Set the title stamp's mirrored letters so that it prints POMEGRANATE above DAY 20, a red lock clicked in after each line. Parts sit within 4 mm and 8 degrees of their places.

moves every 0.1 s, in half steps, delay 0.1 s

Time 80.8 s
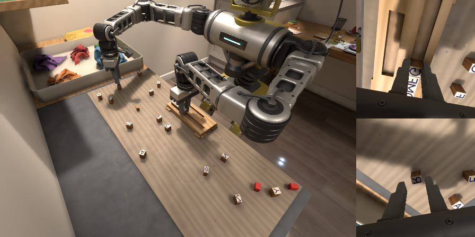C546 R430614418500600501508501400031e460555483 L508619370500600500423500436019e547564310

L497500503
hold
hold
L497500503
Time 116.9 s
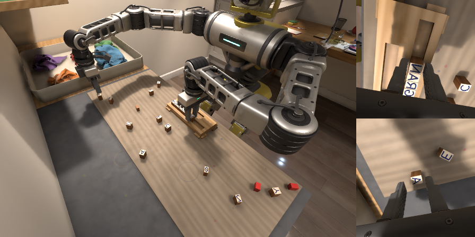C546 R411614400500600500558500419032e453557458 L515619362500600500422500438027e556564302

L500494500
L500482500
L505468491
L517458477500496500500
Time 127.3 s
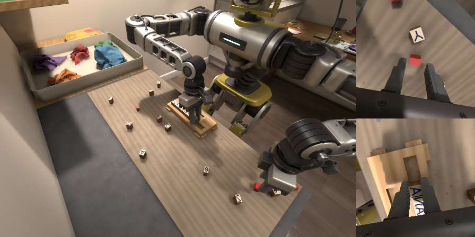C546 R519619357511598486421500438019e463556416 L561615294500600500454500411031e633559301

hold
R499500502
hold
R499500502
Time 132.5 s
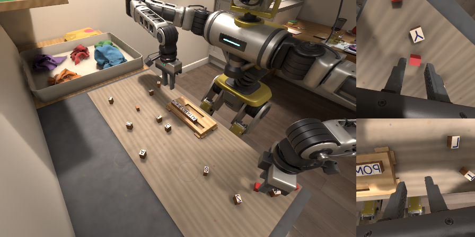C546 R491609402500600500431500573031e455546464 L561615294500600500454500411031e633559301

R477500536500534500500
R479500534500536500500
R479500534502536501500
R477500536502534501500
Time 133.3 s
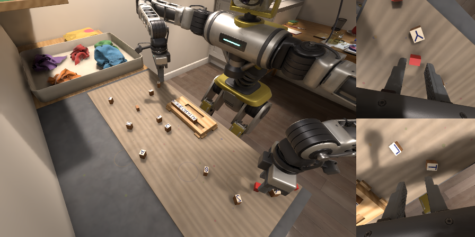C546 R481610418500600500479500598031e462551487 L561615294500600500454500411031e633559301

R479512534502532501500
R485518524502524501500
R492522512500512500500
R496514505500504500500
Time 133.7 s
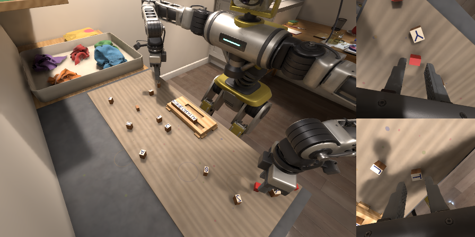C546 R477612424500600500502500600031e467554496 L561615294500600500454500411031e633559301

hold
hold
hold
R500514497
R501528496
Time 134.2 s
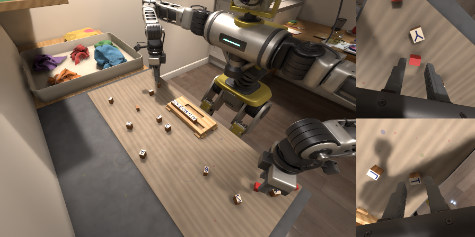C546 R476614425500600500504500600031e467555496 L561615294500600500454500411031e633559301

R500532497
R500530497
R500524500
R500516500
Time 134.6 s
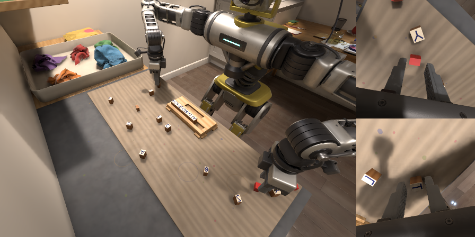C546 R476621424500600500504500600031e466556495 L561615294500600500454500411031e633559301

hold
hold
R500500500500500500469
hold
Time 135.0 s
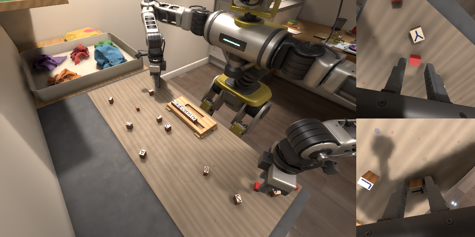C546 R476623424500600500504500600031e466557495 L561615294500600500454500411031e633559301

hold
hold
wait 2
R500486500
R500470500e503486503
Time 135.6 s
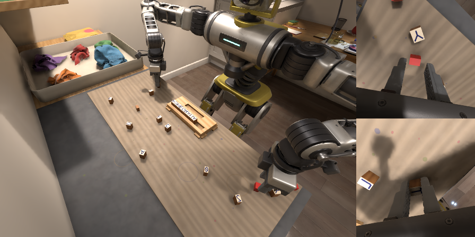C546 R476622424500600500504500600019e466557495 L561615294500600500454500411031e633559301

R500456500
R503446497500496500500
R510448485501486498500
R518456473501476498500
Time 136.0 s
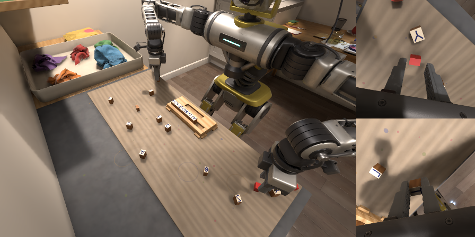C546 R477612424500600500501500600019e467554496 L561615294500600500454500411031e633560301

R523470464500468500500
R524484463500464500500
R525492461498464499500
R525496461498464499500e481480448
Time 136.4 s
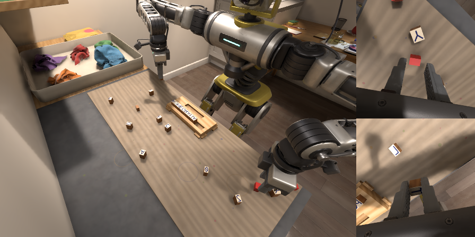C546 R482606416500600501477499597019e462550486 L561615294500600500454500411031e633560301

R525500461500464500500
R525500461500466500500
R525500461500466500500
R525500461498464499500
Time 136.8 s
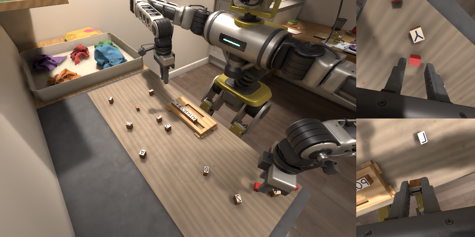C546 R487606407500600501452499587019e457546474 L561615294500600500454500411031e633560301

R525500461498464499500
R524502463500464500500
R524502463500464500500
R525500461500464500500
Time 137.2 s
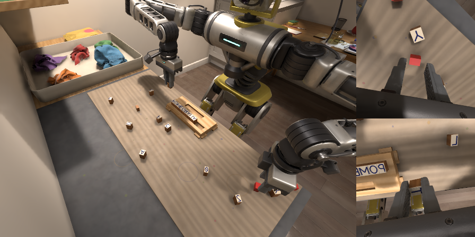C546 R493606399500600501429500571019e455545461 L561615294500600500454500411031e633560301

R525498461500466500500e501490446
R525500461498466499500
R525500461498464499500
R525500461500464500500
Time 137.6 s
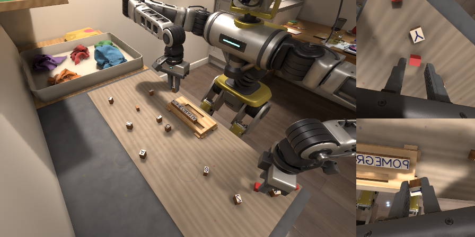C546 R498606390500600500413500549019e455543449 L561615294500600500454500411031e633560301

R524500463500464500500
R524500463498464499500
R524500463498464499500
R525500461500466500500
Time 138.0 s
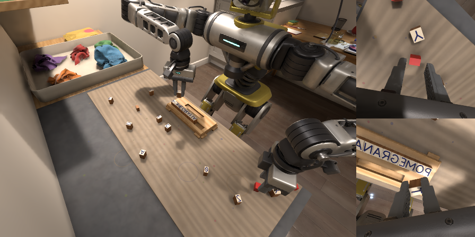C546 R504606382500600500403500523019e457544437 L561615294500600500454500411031e633560301

R525500461500466500500
R524500463499464502500
R524500463497464500500
R525500461498464499500
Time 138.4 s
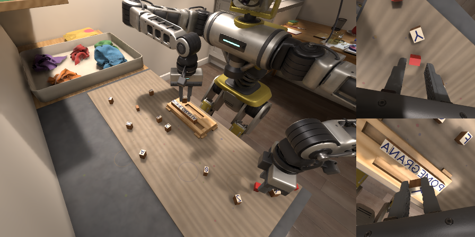C546 R509606373500600500400500496019e460544427 L561615294500600500454500411031e633560301

R525500461500464500500
R524500463500466500500e522496458
R524502463500466500500
R524504463500464500500
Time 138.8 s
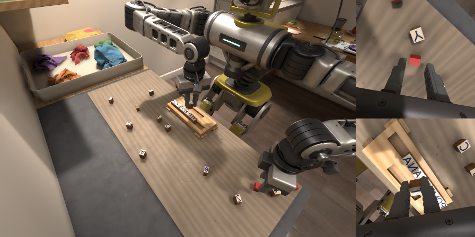C546 R514606364500600501405500469019e464545417 L561615294500600500454500411031e633560301

R525506461500464500500
R525508461498466499500
R522522468498470499500
R518536476500476500500
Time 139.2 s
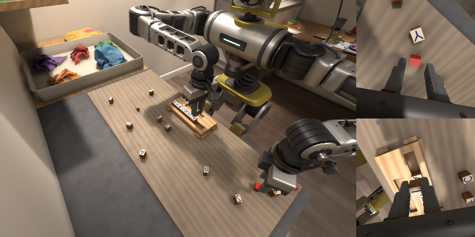C546 R520608356500600500416500445019e469547408 L561616294500600500454500411031e633559301

R510538485500486500500
R504530495
R498516499
hold
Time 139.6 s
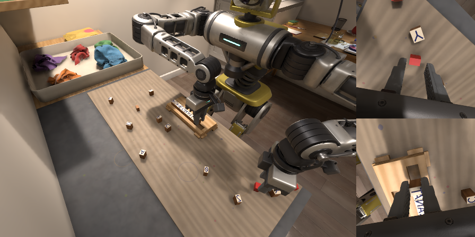C546 R522615353500600501422501438019e472551405 L561615294500600500454500411031e633559301

R500500500
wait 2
R502502501
R502504501
R502506501
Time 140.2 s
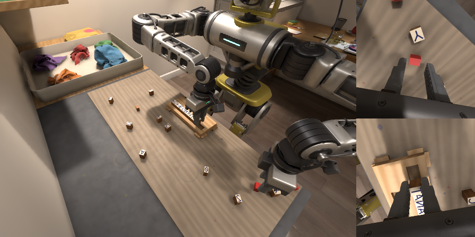C546 R522616353500600501422501438019e472551405 L561615294500600500454500411031e633559301

hold
R499504502
R499504502
R499506502
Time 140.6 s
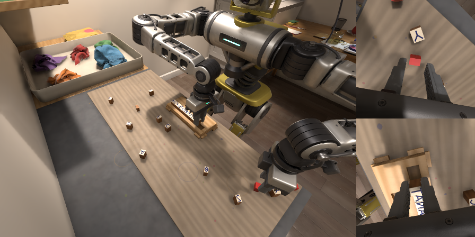C546 R522617354500600501422501438019e472552405 L561615294500600500454500411031e633559301

R499506502
R499506502
R499508502
R500508500
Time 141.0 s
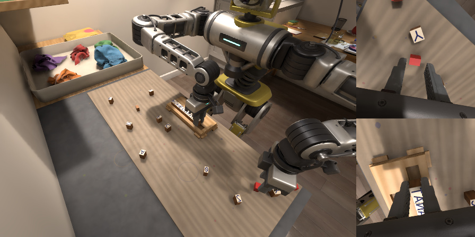C546 R521618354500600501422501438019e471552405 L561615294500600500454500411031e633559301

R500506500
R499502502
R497500503
hold
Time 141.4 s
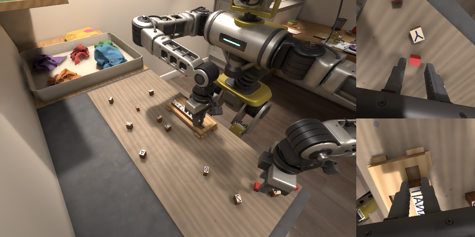C546 R521619354500600501422501438019e471553405 L561615294500600500454500411031e633559301

R499500502
hold
R499500502
hold
R499500502
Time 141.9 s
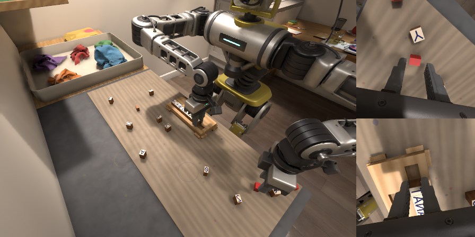C546 R521619355500600501422501438019e471553405 L561615294500600500454500411031e633559301

hold
R499500502
hold
R497500503
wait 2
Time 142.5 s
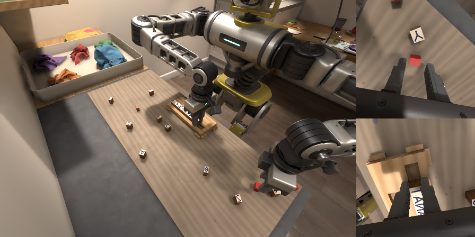C546 R520619355500600500422501438019e470553406 L561615294500600500454500411031e633559301

R497500503
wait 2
R497500503
hold
R500500500500500500500
hold
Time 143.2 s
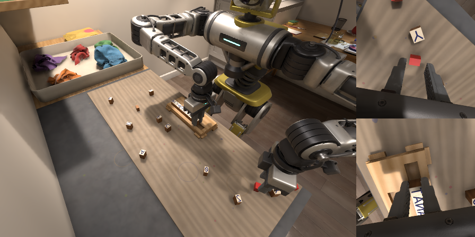C546 R520619355501600500422500438019e470553406 L561615294500600500454500411031e633559301

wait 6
R500502500
hold
R501500498502500501514
R501500498500500500508
R500498500
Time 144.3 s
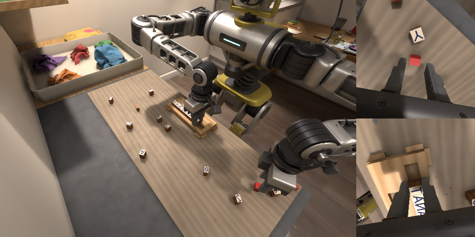C546 R520619355500600501422500438033e470553406 L561615294500600500454500411031e633559301

R500488500
R497474500
R485464506502496501500
R467460514502490501500
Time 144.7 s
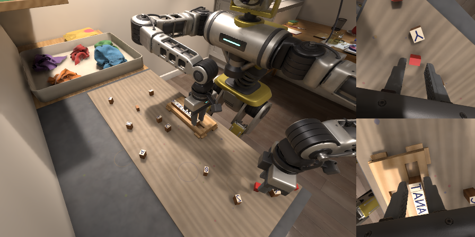C546 R520616355500600500422500438027e470552406 L561615294500600500454500411031e633559301

R442472522500484500500
R422488531500478500500
R411496534500476500500
R411500534500476500505
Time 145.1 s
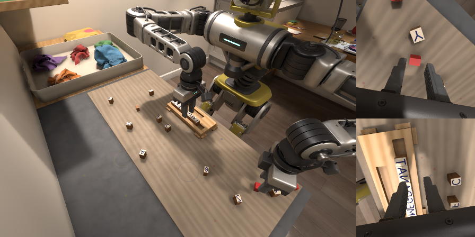C546 R508610360500600500429500429027e464549416 L561615294500600500454500411031e633559301

R411502534500476500500
R411502534500476500500
R411500534502478501500
R409498533502478501500
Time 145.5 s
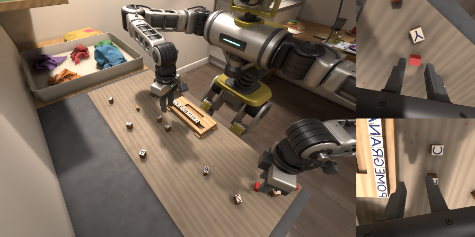C546 R489610368500600500444500417032e457551432 L561615294500600500454500411031e633559301

R409498533500476500500
R409498536500476500500
R409498536500476500500
R409500533502476501500e497500544
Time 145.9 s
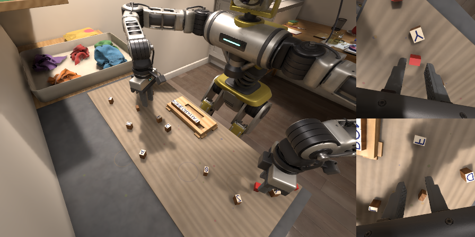C546 R469610375500600500459500409032e454552446 L561615294500600500454500411031e633559301

R409500533502476501500
R409500533500476500500
R411502534500476500500
R411502534499476502500
